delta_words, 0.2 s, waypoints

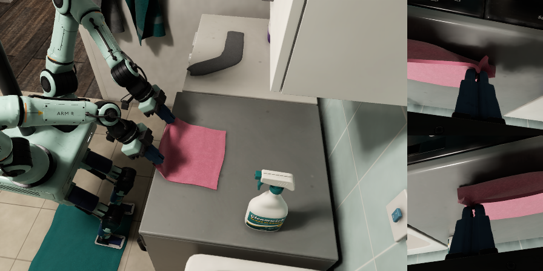R -134 791 533, 55 83 -9, 16 0 99, 3. L -110 797 706, 55 83 -8, 15 0 99, 4. Camera 872, 1 78 62, 100 -1 0

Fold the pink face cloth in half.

R right 48 up 24 near 5 tipaway 1 tipleft 6 open 2 L right 44 up 23 near 7 tipaway 1 cw 1 tipleft 6 open 2
